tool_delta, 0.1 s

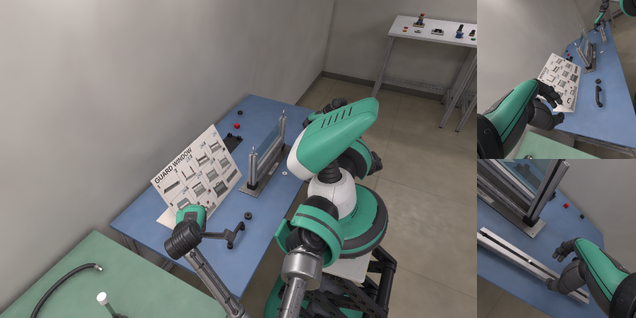R 391 949 1324, 0 100 1, -90 0 43, 45, tips 15 17 125, 23 77 125, 6 76 125, -10 40 66, -22 39 59. L -119 717 523, -1 97 26, 4 26 -96, 16, tips 15 -31 124, 24 -62 125, 6 -62 125, -10 -41 66, -22 -39 60. Base. Camera 1791, -1 65 76, 100 1 0

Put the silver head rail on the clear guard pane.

R500500527500500500500t500500500i500500500m500499500r500500500l500500500 L500500500t500501500i500500500r500500500l500500500 B500500500
